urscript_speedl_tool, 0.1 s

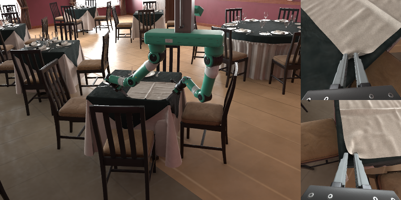R 113 992 2165, -59 75 29, 44 0 90, 15. L -257 992 2269, 46 80 39, 65 0 -76, 16. Base. Camera 1757, -2 42 91, 100 4 0

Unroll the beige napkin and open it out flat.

speedl(in_tool([0.017, 0.000, -0.019, 0.00, 0.00, 0.00]), a=5) # right
rq_move(162) # right
speedl(in_tool([0.015, 0.000, -0.020, 0.00, 0.00, 0.00]), a=5) # left
rq_move(164) # left
set_base([0.000, 0.000, 0.00])
